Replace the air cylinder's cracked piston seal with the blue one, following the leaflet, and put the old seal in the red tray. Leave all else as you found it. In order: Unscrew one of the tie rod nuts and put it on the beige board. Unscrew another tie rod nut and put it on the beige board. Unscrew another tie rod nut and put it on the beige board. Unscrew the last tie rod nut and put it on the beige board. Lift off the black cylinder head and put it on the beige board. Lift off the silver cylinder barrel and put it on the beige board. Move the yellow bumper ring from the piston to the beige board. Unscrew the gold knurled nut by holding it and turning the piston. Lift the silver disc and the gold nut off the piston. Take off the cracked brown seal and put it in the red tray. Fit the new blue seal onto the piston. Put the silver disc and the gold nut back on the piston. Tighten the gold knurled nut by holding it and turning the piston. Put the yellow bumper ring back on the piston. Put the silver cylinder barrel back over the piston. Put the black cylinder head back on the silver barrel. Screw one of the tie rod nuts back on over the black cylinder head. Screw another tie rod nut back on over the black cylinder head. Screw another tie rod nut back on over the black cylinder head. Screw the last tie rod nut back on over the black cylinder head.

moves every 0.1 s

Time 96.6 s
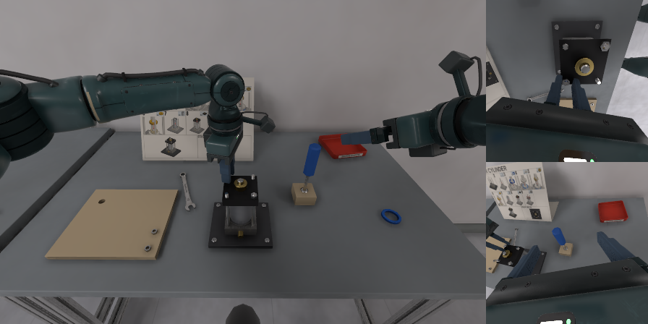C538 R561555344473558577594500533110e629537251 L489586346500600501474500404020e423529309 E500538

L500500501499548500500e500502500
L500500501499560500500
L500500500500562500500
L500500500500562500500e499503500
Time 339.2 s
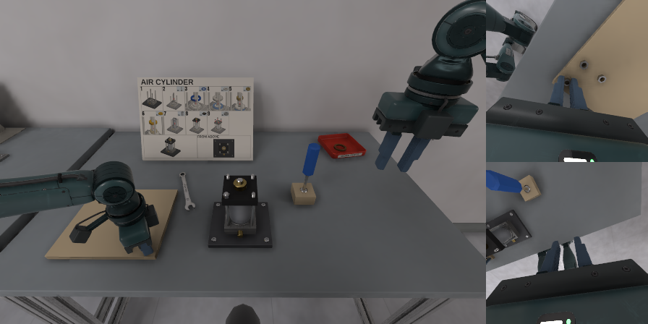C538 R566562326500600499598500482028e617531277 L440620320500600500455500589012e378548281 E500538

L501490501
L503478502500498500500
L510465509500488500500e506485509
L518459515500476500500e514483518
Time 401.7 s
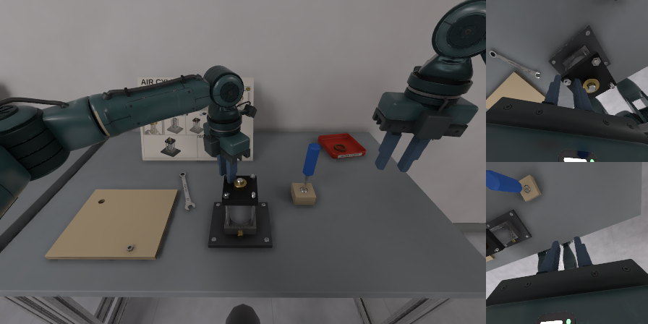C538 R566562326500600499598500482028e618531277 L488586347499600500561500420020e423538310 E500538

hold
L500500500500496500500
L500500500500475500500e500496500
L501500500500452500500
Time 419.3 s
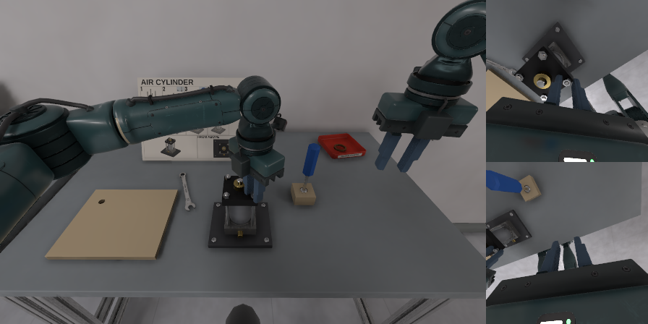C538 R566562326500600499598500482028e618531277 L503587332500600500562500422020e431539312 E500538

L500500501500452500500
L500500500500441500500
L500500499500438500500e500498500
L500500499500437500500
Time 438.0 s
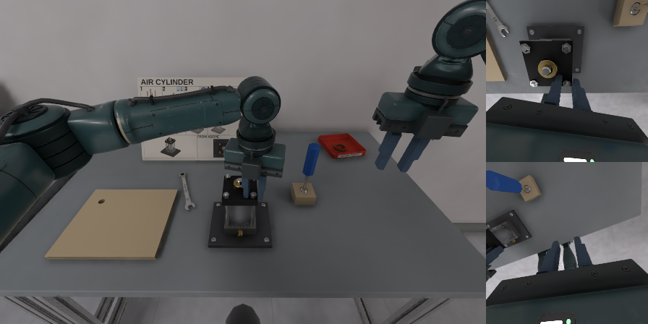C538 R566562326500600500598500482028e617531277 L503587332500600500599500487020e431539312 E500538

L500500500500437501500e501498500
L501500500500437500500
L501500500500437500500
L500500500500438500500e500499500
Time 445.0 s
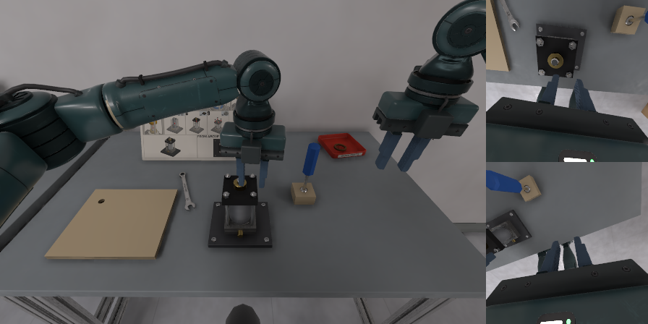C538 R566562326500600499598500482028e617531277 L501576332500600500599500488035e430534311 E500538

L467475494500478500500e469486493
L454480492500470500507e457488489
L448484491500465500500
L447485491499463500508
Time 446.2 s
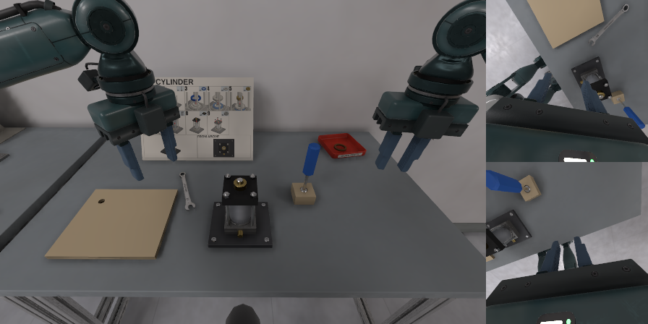C538 R566562326500600499598500482028e618531277 L458561325500600500564500577059e392524294 E500538

hold
hold
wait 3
L500500500500500500503
hold
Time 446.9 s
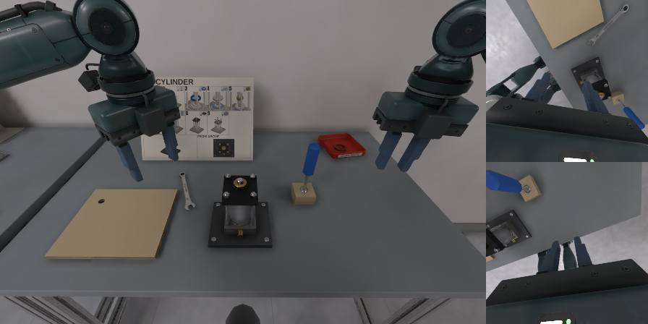C538 R566562326500600499598500482028e617531277 L458561325500600500564500577065e392524294 E500538

L500500500500500500497
hold
hold
hold
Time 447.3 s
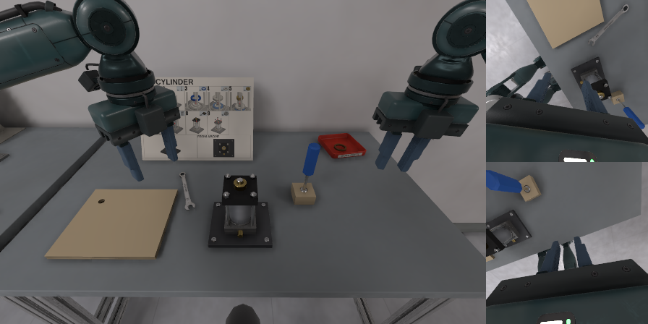C538 R566562326500600499598500482028e617531277 L458561325500600500564500577060e392524294 E500538

hold
hold
hold
hold
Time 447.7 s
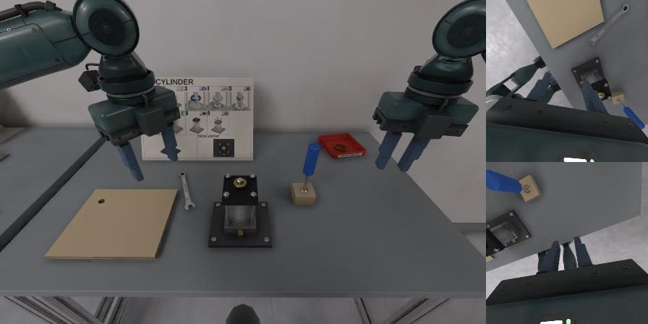C538 R566562326500600499598500482028e617531277 L458561325500600500564500577060e392524294 E500538

done
